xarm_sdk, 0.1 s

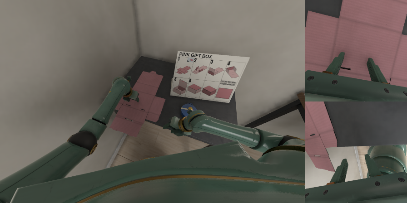R 284 -142 891, 23 40 -88, -44 -77 -47, 45. L 537 41 890, 26 -16 -95, -50 -86 0, 60. Base. Camera 107 -14 1461, 56 -11 -82, -19 -98 0
right.set_servo_cartesian([284.4, -142.1, 891.4, -152.2, 0.0, -29.9])
right.set_gripper_position(348)
left.set_servo_cartesian([537.2, 41.2, 889.9, 179.8, -17.9, -30.2])
left.set_gripper_position(464)
base.move(0.0, 0.0, 0.0)

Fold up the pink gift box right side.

right.set_servo_cartesian([284.4, -142.1, 891.1, -152.3, 0.0, -29.9])
left.set_servo_cartesian([537.7, 42.1, 885.5, 179.8, -18.0, -30.2])
base.move(0.1, -0.1, 0.0)
